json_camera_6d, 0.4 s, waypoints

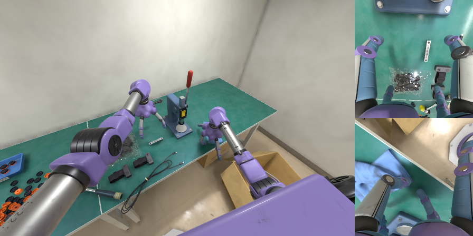R 215 167 924, -2 68 73, -94 25 -25, 28, tips 0 -24 179, 141 0 162, 0 24 179, -146 0 157. L -193 39 879, 0 72 69, 98 13 -13, 195, tips 0 110 179, 110 0 179, 0 -110 179, -110 0 179. Camera 784, 0 -72 -69
{"right": {"position": [0.215, 0.167, 0.924], "rotation": [0.354, 0.686, -0.636, -0.935, 0.247, -0.253], "gripper": 0.028, "thumb": [0.000, -0.024, 0.179], "index": [0.141, 0.000, 0.162], "middle": [0.000, 0.024, 0.179], "ring": [-0.146, 0.000, 0.157]}, "left": {"position": [-0.193, 0.039, 0.879], "rotation": [0.187, -0.679, 0.710, 0.982, 0.129, -0.135], "gripper": 0.195, "thumb": [0.000, 0.110, 0.179], "index": [0.110, 0.000, 0.179], "middle": [0.000, -0.110, 0.179], "ring": [-0.110, 0.000, 0.179]}}

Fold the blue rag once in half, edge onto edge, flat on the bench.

{"right": {"position": [0.209, 0.167, 0.917], "rotation": [0.326, 0.693, -0.643, -0.945, 0.229, -0.233], "gripper": 0.028, "thumb": [0.000, -0.024, 0.178], "index": [0.145, 0.000, 0.158], "middle": [0.000, 0.023, 0.179], "ring": [-0.147, 0.000, 0.157]}, "left": {"position": [-0.193, 0.039, 0.880], "rotation": [0.186, -0.679, 0.710, 0.982, 0.129, -0.135], "gripper": 0.195, "thumb": [0.000, 0.110, 0.179], "index": [0.110, 0.000, 0.179], "middle": [0.000, -0.110, 0.179], "ring": [-0.110, 0.000, 0.179]}}
